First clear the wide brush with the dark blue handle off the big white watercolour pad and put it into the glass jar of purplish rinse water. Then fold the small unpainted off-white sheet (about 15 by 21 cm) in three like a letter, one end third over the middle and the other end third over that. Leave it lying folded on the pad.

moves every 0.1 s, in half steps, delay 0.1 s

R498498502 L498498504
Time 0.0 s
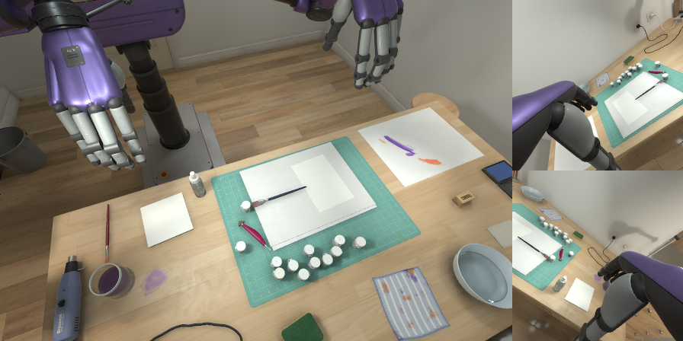C558 R417615352500600500536500407168t526482716i537682718m507683719r478684713l451681680e290549344 L568602413500600501464500593168t526519716i537318718m507317719r478316713l451319680e568608535

Li499500500m500503500
L500500504i496500500m500534497r500518502l500504502
Li493500499m501577474r501572489l503539511
Li492500499m503594433r503603448l510593492
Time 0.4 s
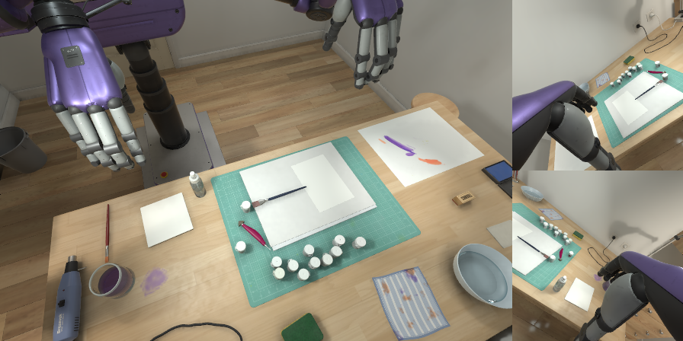C558 R417615352500600500536500407168t526482716i537682718m507683719r478684713l451681680e289549344 L568602413500600501464500593163t526518716i534318718m507340718r478328714l451323682e568607535

Li494499499m503566426r504586407l513605443
Lm503527448r503538420l509566421
Li499500500m501506480r502506459l502517439
Lm501502489l500499477
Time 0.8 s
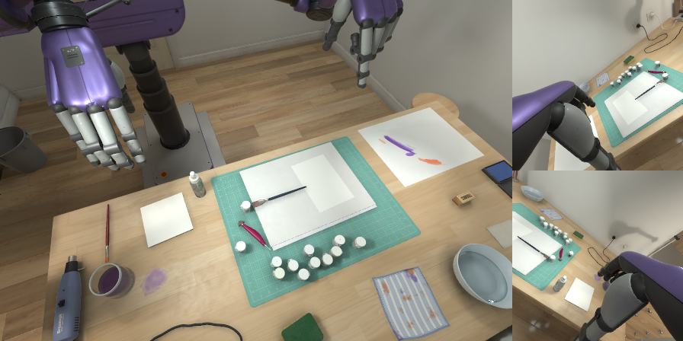C558 R417615352500600500536500407168t526482716i537682718m507683719r478684713l451681680e289549344 L568602413500600501464500593122t526519716i527317717m510424639r482430621l463435621e568607535

Lm500500492r500500497l500497492
L498500502t500495501i500513502l501499495
L496502498t500488501i500519502r500500498e500500480
L494508490t500488501i500517501e502492486
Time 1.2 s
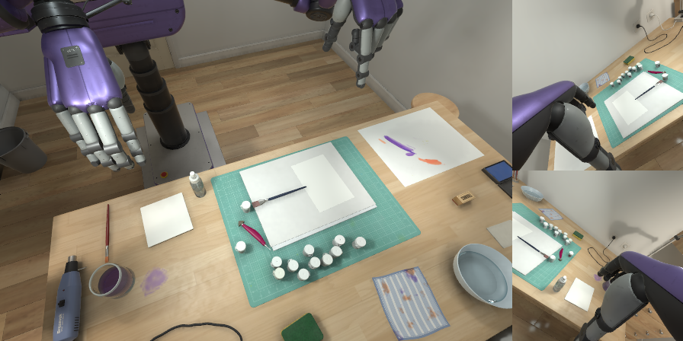C558 R417615352500600500536500407168t526481716i537682718m507683719r478684713l451681680e289549344 L568602412500600501464500593114t526516717i527326719m511424630r482430616l462432606e568607535

L488516480t500487500i500513500e502494480
L483524468t499487500i499513500e499512464
L479532458t499487500i499513500
L475536450t500487500i500513500
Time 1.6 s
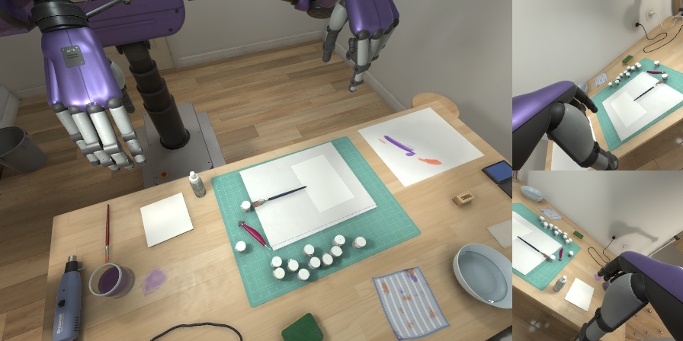C558 R417615352500600500536500407168t526482716i537682718m507683719r478684713l451681680e290549344 L565606406500600502464499593086t526498717i526346719m511424630r483430616l463432605e569605534

L473538448t500488500i500512500
L471538447t500488500i500512500
L471538447496502500500t500489500i500512500
L473538448t500489500i500512494
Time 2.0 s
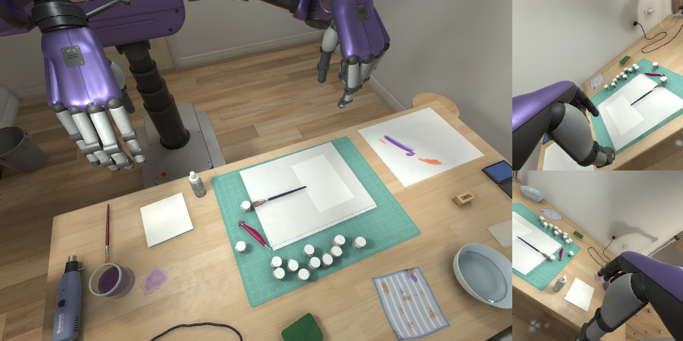C558 R417615352500600500536500407168t526482716i537682718m507683719r478684713l451681680e289549344 L560615394500600502464498593063t526482718i526362719m511424630r483430616l463432605e567611523

L473538448t500489500i500512488
L471538447t500490500i502512480
L471536447t500490494i502511485
L473536448t500490488i502510492
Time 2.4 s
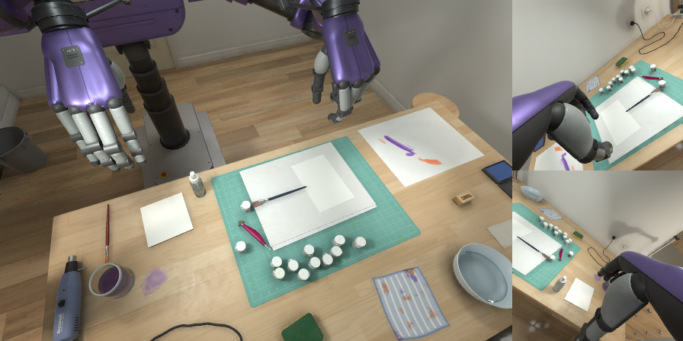C558 R417615352500600500536500407168t526482716i537682718m507683719r478684713l451681680e290549344 L554624382500600502465498594041t526469717i528380702m511424630r483430616l463432605e565617513

L473538448t502490483i502509498
L471540447t502491484
L471538447t502489490i500504500
L473536448t501491496
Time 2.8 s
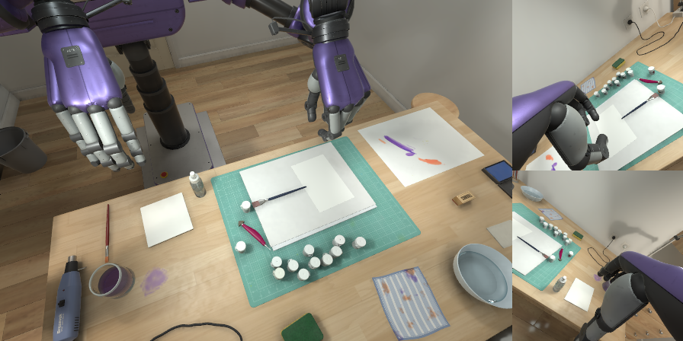C558 R417615352500600500536500407168t526482716i537682718m507683719r478684713l451681680e290549344 L549633370500600502465498594022t528455698i530389698m511424630r483430616l463432605e561622503

L473536448t501493499
L473538448t501495499
L473538448494502500500t500505502i501504498m500500499r500500499l500500499
L473538450t500498500i500501500m500499500r500499500
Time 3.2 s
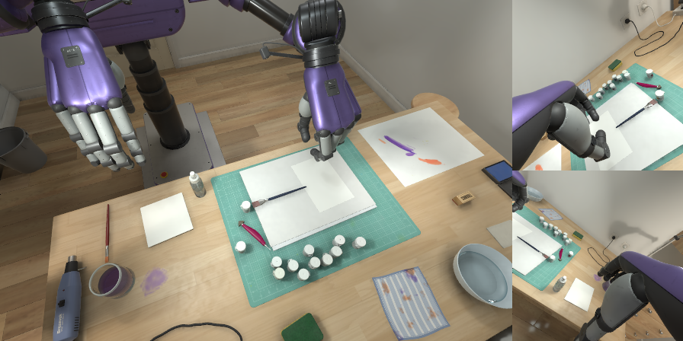C558 R417615352500600500536500407168t526482716i537682718m507683719r478684713l451681680e290549344 L543641358499600502465498594014t529447696i530389699m511424630r483430615l463432605e556627493

L475538456i500501500
L479540460r500500501l501500500
L481542466m500500501
L485544472
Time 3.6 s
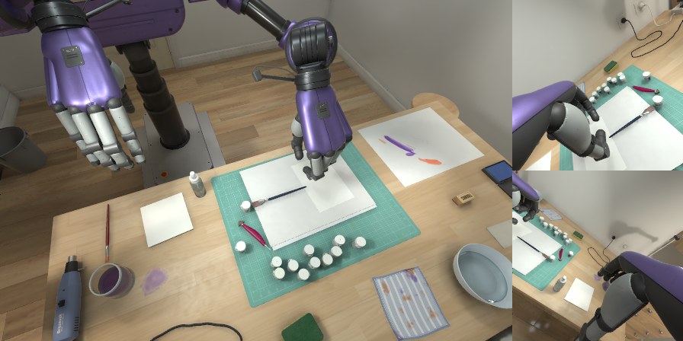C558 R416615352500600500536500407168t526482716i537682718m507683719r478684713l451681680e289549344 L538650348499600502466498594012t529446696i530390698m511424629r483430616l463432604e552631486

L488546482
L492546490
L496544498
L498542502
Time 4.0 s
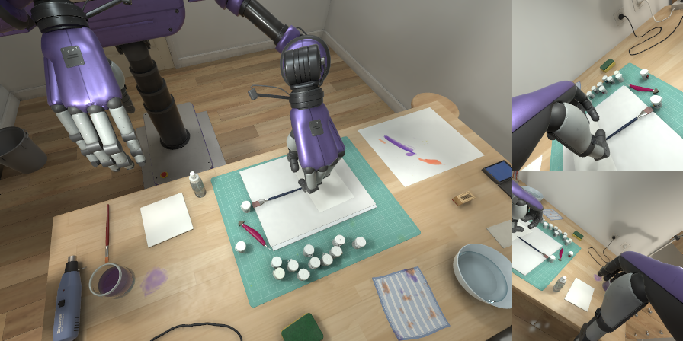C558 R417615352500600500536500407168t526482716i537682718m507683719r478684713l451681680e289549344 L536661343500600501466499594012t529445696i530390698m511424630r483430616l463432604e548635485

L500536502
L500526502
L498516504
L498508502
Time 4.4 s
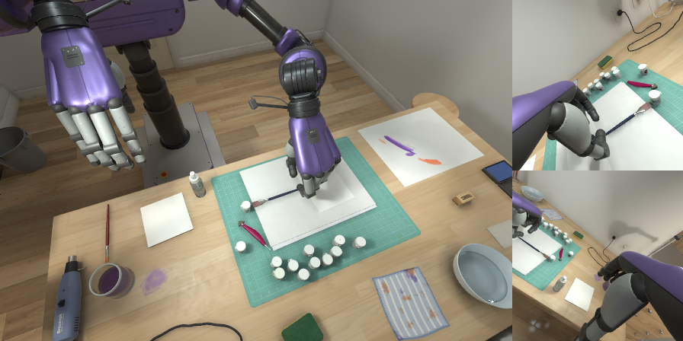C558 R417615352500600500536500407168t526482716i537682718m507683719r478684713l451681680e289549344 L536668343500600500466500594012t529445696i530390698m511424630r483430616l463432604e547639488

hold
hold
hold
hold
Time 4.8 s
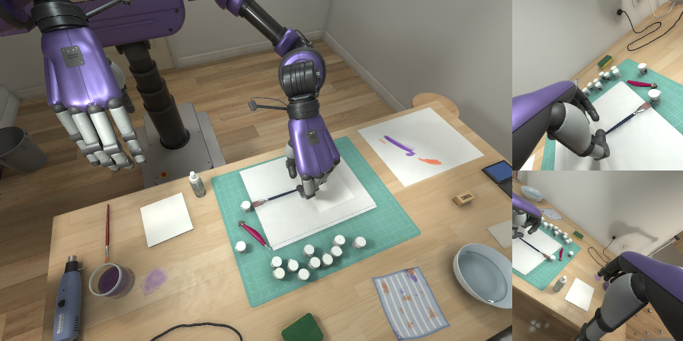C558 R417615352500600500536500407168t526482716i537682718m507683719r478684713l451681680e289549344 L536669343500600500466500594012t529445696i530390698m511424630r483430616l463432604e547640488

hold
L500496504
hold
L498496504
hold
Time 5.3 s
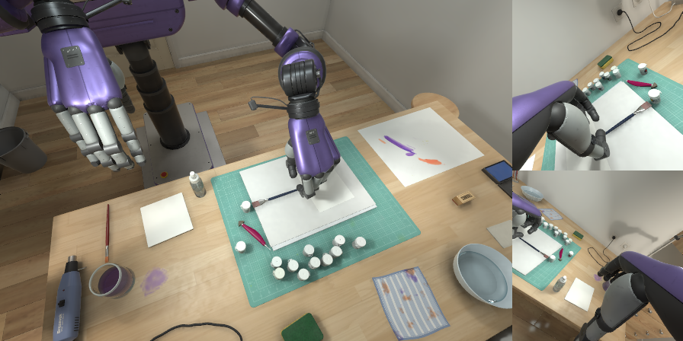C558 R417615352500600500536500407168t526482716i537682718m507683719r478684713l451681680e289549344 L536669344500600500466500594012t529445696i530390698m511424630r483430616l463432604e547640489

hold
hold
Rt516509503i501507497m500502500
Rt569551499i502520491m500520497r499508498l499502499
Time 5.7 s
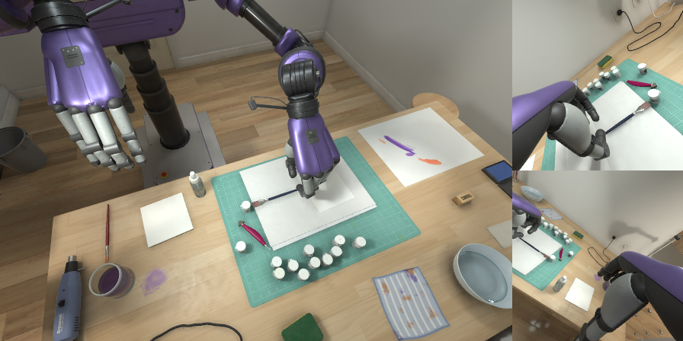C558 R417615352500600500536500407168t526482716i537682718m507683719r478684713l451681680e289549344 L536669344500600500466500594012t529445696i530390698m511424630r483430616l463432604e547640489

Rt602604473i506545475m500548488r497531489l495507495
Rt582643437i508558461m501566473r495542481l488520485
Rt507646418i508550460m501554470r493553466l483529474
Rt469597442m501534474r495531477l485525477
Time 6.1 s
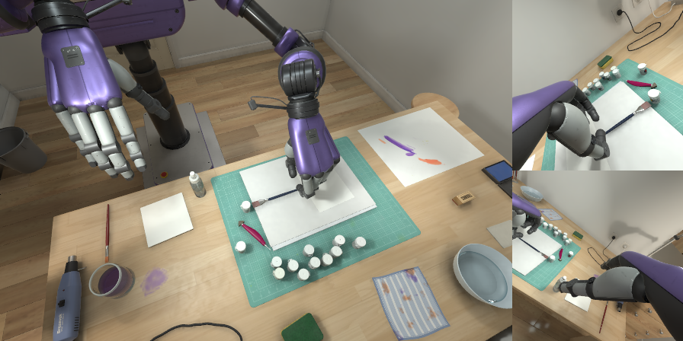C558 R417615352500600500536500407119t633582690i542722698m507732707r475714702l446686677e290549344 L536669344500600500466500594012t529445696i530390698m511424630r483430616l463432604e547640489

Rt466546471m500516485r497517485l490516483
Rt482513494m500508492r498510490
Ri500506493 L500498502
Rt497503498l498507491 L500502502
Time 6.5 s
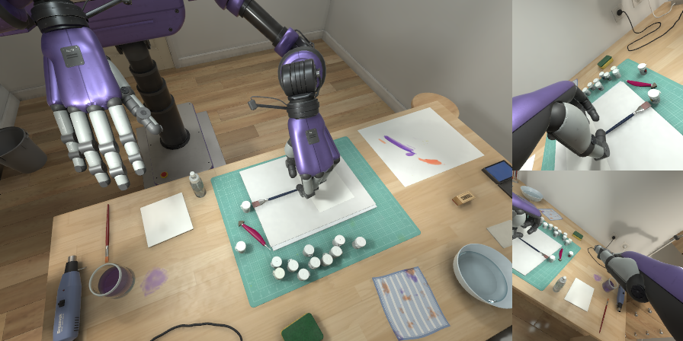C558 R417615352500600500536500407051t602679631i546744678m508768680r470748676l432708658e289549344 L536669344500600500466500594012t529445696i530390698m511424630r483430616l463432604e547640489

Rt501500500i500506493 L500508502
Rt502500499i501505494 L498522502
Rt502499500i501505494 L498534502
Rt500500499 L498540502500498500500
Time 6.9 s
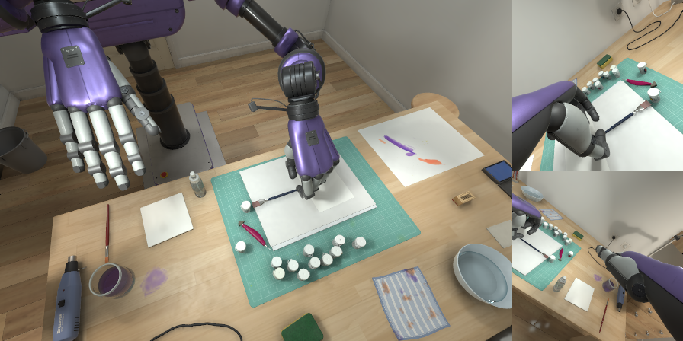C558 R417615352500600500536500407052t600681631i546748674m508768679r469754671l431710655e289549344 L536671344500600500466500594012t529445696i530390698m511424630r483430616l463432604e547641489

Rt500500499i500504495 L500536500
Rt497501500i500504495 L498530502
Ri501504495 L498524504
L500518502
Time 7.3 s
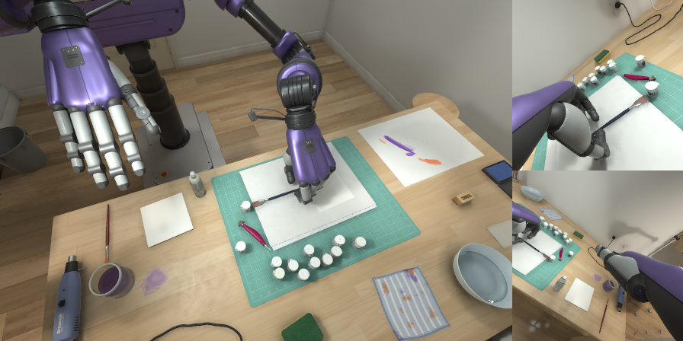C558 R417615352500600500536500407053t600681630i547752669m508768679r469754671l431710655e289549344 L536680344499600500465499594012t529445696i530390698m511424630r483430616l463432604e546644491

L500516502e494504490
L500514502
L500508502
hold
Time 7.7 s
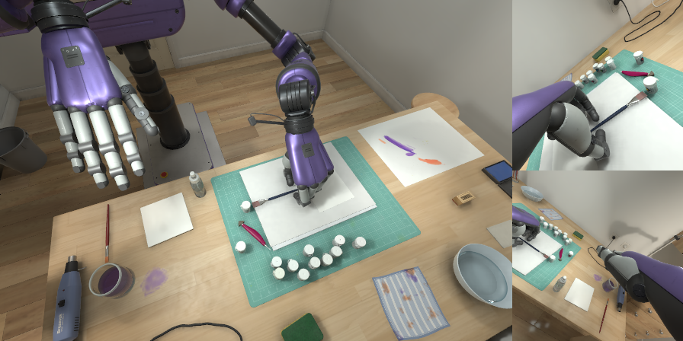C558 R416615352500600500536500407054t597682630i548755666m508768679r469754671l431710655e289549344 L536684343500600500465500594011t529445696i530391698m511424630r483430616l463432604e546645492

hold
Lt500499500i500501501
Lt500496500i500504501
hold
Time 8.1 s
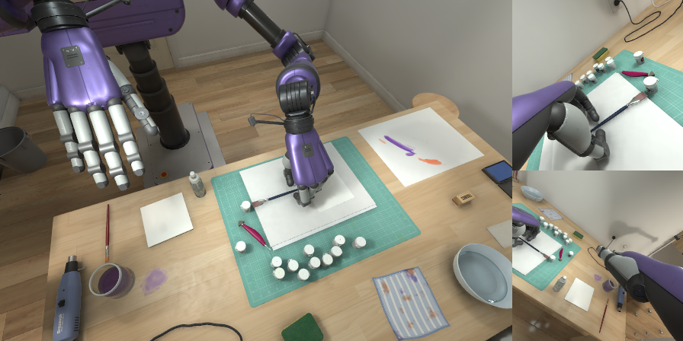C558 R416615352500600500536500407054t597682630i548755666m508768679r469754671l431710655e289549344 L536684343500600500465500594011t529445696i530391698m511424630r483430616l463432604e546645492

Lt500496500i500505500
L500504504t500497500i500505500
Li500505500
Lt500497499i500505500
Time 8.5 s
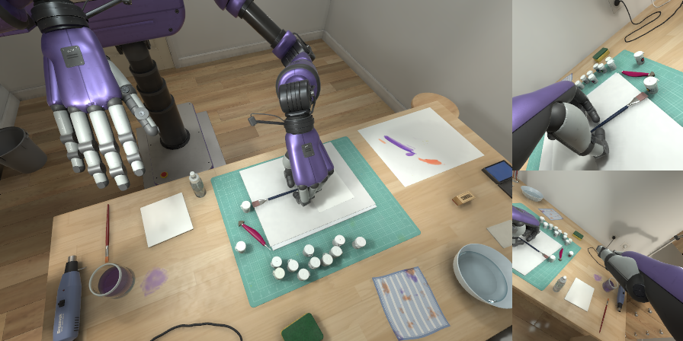C558 R417615352500600500536500407054t597682630i548755666m508768679r469754671l431710655e289549344 L536684343500600500465500594004t529440696i531396698m511424630r483430616l463432604e546645492

Lt500497499i501505500m499500500
Lt500497500i501505500
Lt500497500i501504500
Lt500497500i501504500m499499501
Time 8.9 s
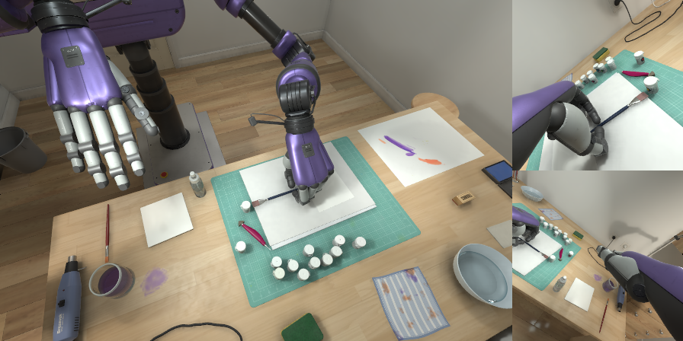C558 R417615352500600500536500407054t597682630i548755666m508768679r469754671l431710655e289549344 L536684343500600500465500594000t529437695i532401698m510425629r483430616l463432604e546645493

Lt500496500i501504501
Lt500496500i501504501
Lt500496500i501504501
Lt500496500i500503500
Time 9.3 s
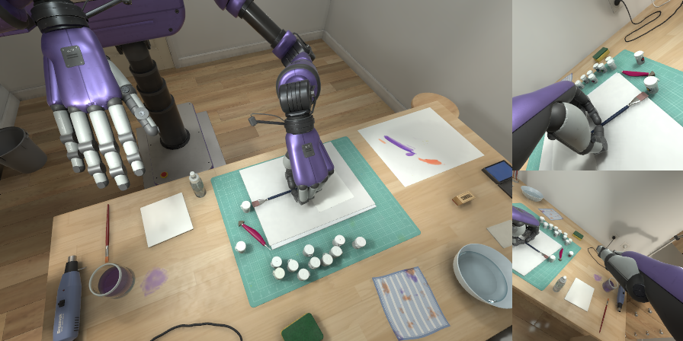C558 R416615352500600500536500407054t597682630i548755666m508768679r469754671l431710655e289549344 L536684343500600500465500594000t529433696i533405698m510424630r483430616l463432604e546645493

Lt500499499i499501499m500500499r499500499
Lt500498498i499502498m501500495r499499496l500499497
Lt501498498m501501494r500500495l501499495
Lt501496499i500503499m500500494r500500495
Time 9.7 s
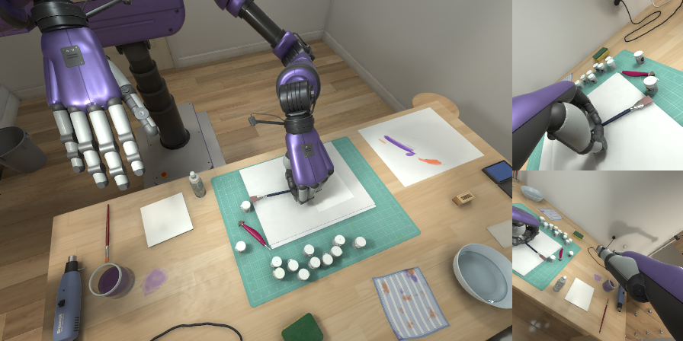C558 R416615352500600500536500407054t597682630i548755666m508768679r469754671l431710655e289549344 L536684344500600500465500594000t529432695i533407697m510424628r482430615l463432603e546645493

L498498502m501500494r500500495l501499496
L498494502t501495498i500504499m501500494r500499495l501499496
L500488502t501495498m501500495r500499495l501499496
L500480502t501494498i500505498m500500495r500499495l501499496
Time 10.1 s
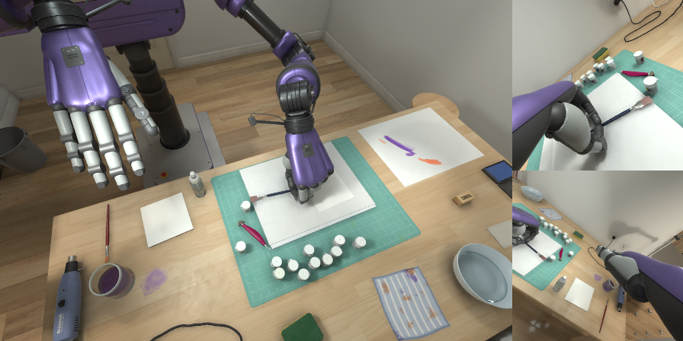C558 R417615352500600500536500407054t597682630i548755666m508768679r469754671l431710655e289549344 L536684344500600500465500594000t529432696i532407698m511424620r483429608l463430597e546645492

L500472502i501505498m500500495r500499495l500499496
L498468502m500500495r500499495l500499496
L498464502m500499496r499499496l500499496
L500460500m500498497r499498497l500499497
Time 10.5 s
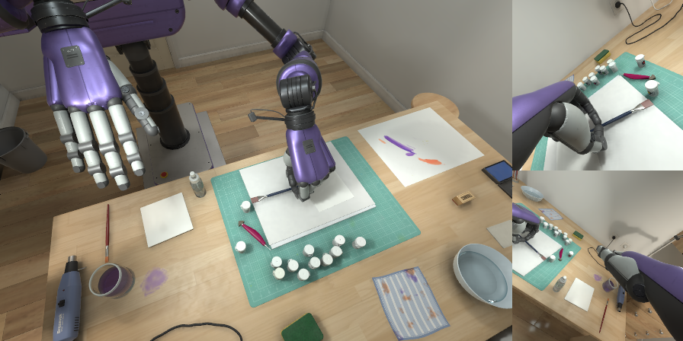C558 R417615352500600500536500407054t597682630i548755666m508768679r469754671l431710655e289549344 L536679344500600500465500594000t529432696i532407698m512424614r483429602l463429592e546644491

L500466502
L498478502m500498498r499497498l500499499
L498490502
hold
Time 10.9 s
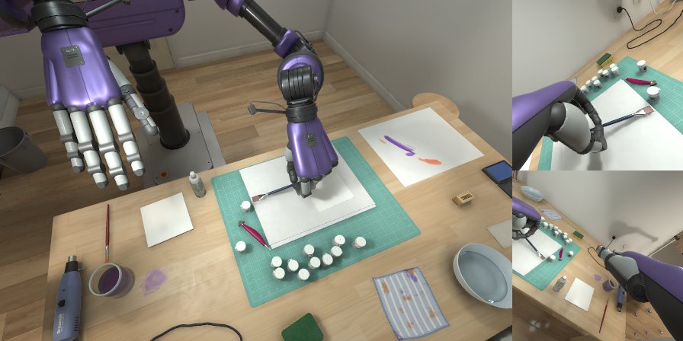C558 R417615352500600500536500407054t597682630i548755666m508768679r469754671l431710655e289549344 L536673344500600500465500594000t529431696i532407698m512421610r482427599l462427589e547641489

L500498502
hold
hold
L500492502
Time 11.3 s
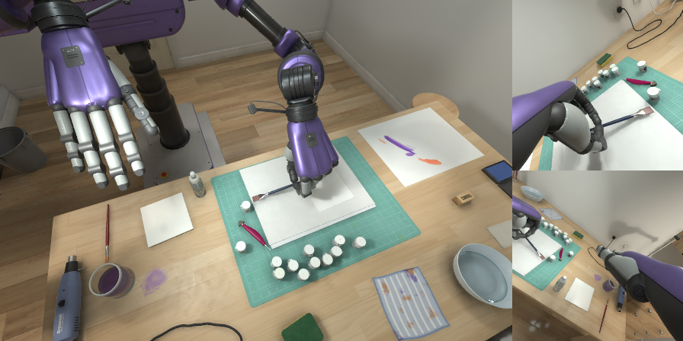C558 R417615352500600500536500407054t597682630i548755666m508768679r469754671l431710655e289549344 L536672344500600500465500594000t529431696i532407698m512421610r482426598l461427589e547641489

L500484502
L498468502
L498452502
L498440502
